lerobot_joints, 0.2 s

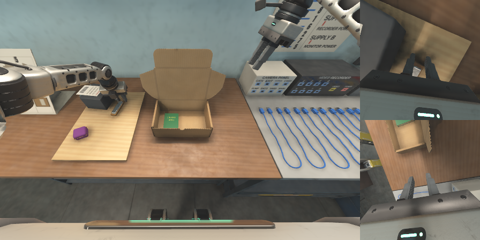R joints 89 41 -67 65 -84 107 -61, 532 -261 279, -7 26 -96, 100 -2 -7, 30. L joints 82 32 -112 48 96 -53 -155, 625 320 26, 25 3 -97, 12 -99 0, 26. Torso joints 447. Base. Head 0 52. Camera 115 0 493, 62 0 -79, 0 -100 0
{"right_j1.pos": 89.3, "right_j2.pos": 40.6, "right_j3.pos": -67.4, "right_j4.pos": 65.2, "right_j5.pos": -84.2, "right_j6.pos": 106.9, "right_j7.pos": -60.7, "right_grip.pos": 28, "left_j1.pos": 82.2, "left_j2.pos": 31.6, "left_j3.pos": -111.7, "left_j4.pos": 47.7, "left_j5.pos": 96.2, "left_j6.pos": -52.9, "left_j7.pos": -154.9, "left_grip.pos": 24, "t1.pos": 447.3, "forward.pos": 0.0, "left.pos": 0.0, "turn_left.pos": 0.0, "pan.pos": -0.1, "tilt.pos": 51.9}

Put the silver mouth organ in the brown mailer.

{"right_j1.pos": 89.4, "right_j2.pos": 40.5, "right_j3.pos": -67.4, "right_j4.pos": 65.1, "right_j5.pos": -84.2, "right_j6.pos": 106.9, "right_j7.pos": -60.8, "right_grip.pos": 28, "left_j1.pos": 82.0, "left_j2.pos": 31.5, "left_j3.pos": -111.7, "left_j4.pos": 47.6, "left_j5.pos": 96.3, "left_j6.pos": -52.7, "left_j7.pos": -155.0, "left_grip.pos": 17, "t1.pos": 447.1, "forward.pos": 0.0, "left.pos": 0.0, "turn_left.pos": 0.0, "pan.pos": -0.2, "tilt.pos": 51.9}
